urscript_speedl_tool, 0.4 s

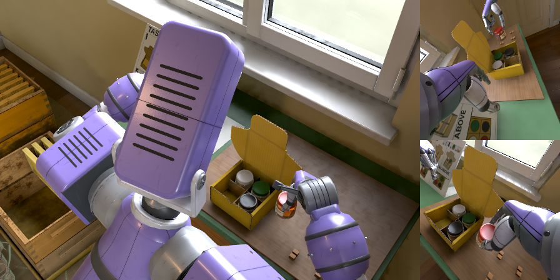R 204 923 674, -26 96 11, 38 0 92, 28, tips 15 18 124, 15 77 125, 7 45 62, -10 43 56. L -31 922 901, 0 100 0, -95 0 30, 36, tips 15 -12 125, 15 -82 126, 6 -43 74, -10 -40 66. Base. Camera 1071, 0 72 69, 100 0 0

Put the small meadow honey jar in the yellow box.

speedl(in_tool([0.127, 0.006, 0.021, 0.13, 0.01, -0.41]), a=5) # right
rq_move(220) # right
set_thumb([0.000, 0.000, 0.000]) # right
set_index([0.000, 0.000, 0.000]) # right
set_middle([0.000, 0.000, 0.000]) # right
set_ring([0.000, 0.000, 0.000]) # right
speedl(in_tool([0.000, 0.000, 0.000, 0.00, 0.00, 0.00]), a=5) # left
rq_move(161) # left
set_thumb([0.000, 0.000, 0.000]) # left
set_index([0.000, 0.000, 0.000]) # left
set_middle([0.000, 0.000, 0.000]) # left
set_ring([0.000, 0.000, 0.000]) # left
set_base([0.000, 0.000, 0.000])
